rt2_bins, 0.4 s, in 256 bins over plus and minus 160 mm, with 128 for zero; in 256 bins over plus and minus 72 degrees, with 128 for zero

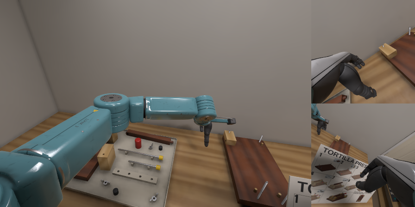R 419 -200 304, 0 0 -100, 100 0 0, 7, tips 15 31 124, 15 63 125, 7 44 74. L 665 210 91, 7 -14 -99, -87 -50 1, 78, tips 15 0 124, 24 -93 125, 6 -93 125. Base. Head 40 28. Camera 145 59 515, 68 56 -47, 64 -77 0

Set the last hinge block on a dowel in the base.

0 128 128 128 128 128 128 236 128 128 128 128 128 128 128 128 128 128 128 128 128 128 128 46 128 128 128 128 128 128 128 128 128 101 167 135 128 128
